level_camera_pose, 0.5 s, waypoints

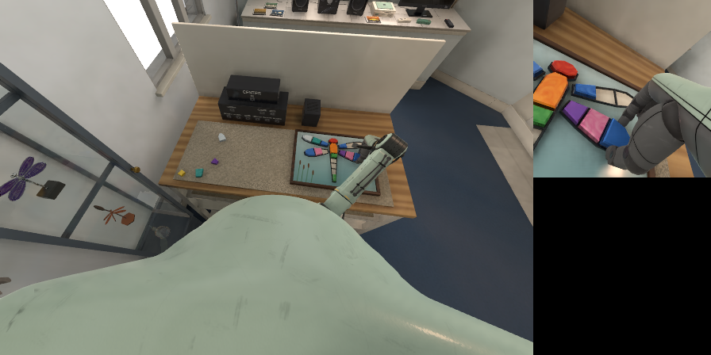R 445 703 488, 0 100 0, 41 0 91, 21, tips 20 27 148, 20 82 150, 8 53 79, -14 50 71. Camera 746, 0 88 47, 100 0 0
R611676372500600500541500591021t500500500i500500500m500500500r500500500

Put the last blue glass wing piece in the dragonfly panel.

R611677372500600500541500591020m500500501
